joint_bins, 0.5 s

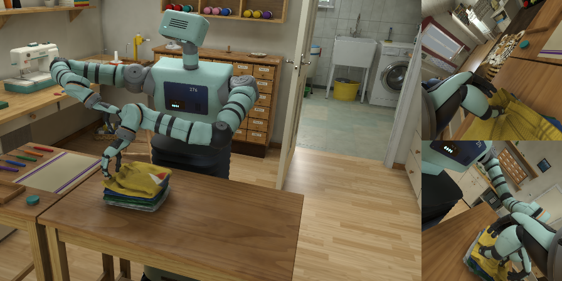R joints 60 91 -43 127 152 -61 -38, 379 -175 186, -1 25 -97, -3 97 25, 30, tips 13 18 104, 18 61 105, 3 60 105. L joints 84 15 -60 88 68 -104 99, 536 -114 104, 4 -1 -100, -96 27 -4, 30, tips 12 -18 104, 19 -62 107, 3 -60 106. Torso joints 189. Base. Camera 1472 443 689, -89 -22 -40, -26 96 5

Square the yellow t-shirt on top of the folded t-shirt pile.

137 109 118 125 105 131 144 97 128 128 128 128 128 128 128 128 128 129 134 134 128 139 144 88 97 129 127 128 128 129 127 128 128 128 128 128 128 128
